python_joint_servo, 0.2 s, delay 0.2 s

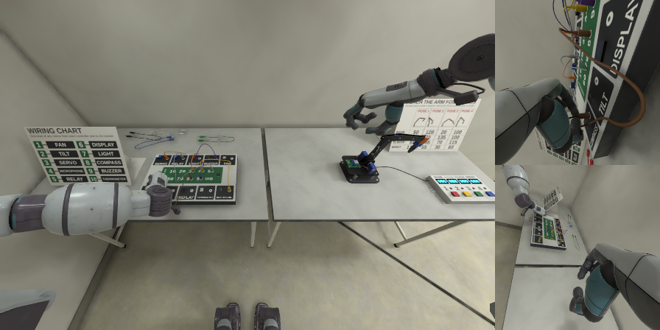R joints 87 82 -69 115 105 -62 -26, 563 -370 391, 0 0 -100, 57 82 0, 9, tips 24 37 133, 26 79 136, 9 54 93. L joints 72 65 -107 118 -7 -90 61, 542 464 72, 11 80 -59, -99 9 -8, 0, tips 24 -47 132, 28 -71 134, 9 -55 86. Torso joints 545. Base. Head 0 51. Camera 135 0 739, 63 0 -78, 0 -100 0
right.servo_j([1.522, 1.432, -1.209, 2.002, 1.841, -1.085, -0.448])
right.gripper.move(0.009)
right.move_thumb(0.024, 0.037, 0.133)
right.move_index(0.026, 0.079, 0.136)
right.move_middle(0.009, 0.054, 0.093)
left.servo_j([1.262, 1.140, -1.871, 2.061, -0.123, -1.564, 1.068])
left.gripper.move(0.000)
left.move_thumb(0.024, -0.047, 0.132)
left.move_index(0.028, -0.071, 0.134)
left.move_middle(0.009, -0.055, 0.086)
torso.move(0.545)
base.move(0.000, 0.000, 0.000)
head.move(0.000, 0.888)

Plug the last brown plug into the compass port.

right.servo_j([1.521, 1.431, -1.209, 2.001, 1.841, -1.085, -0.448])
right.move_index(0.025, 0.079, 0.136)
right.move_middle(0.009, 0.054, 0.092)
left.servo_j([1.260, 1.137, -1.873, 2.058, -0.123, -1.565, 1.065])
left.gripper.move(0.007)
left.move_thumb(0.024, -0.039, 0.134)
left.move_index(0.026, -0.078, 0.135)
left.move_middle(0.009, -0.055, 0.093)
head.move(-0.001, 0.885)
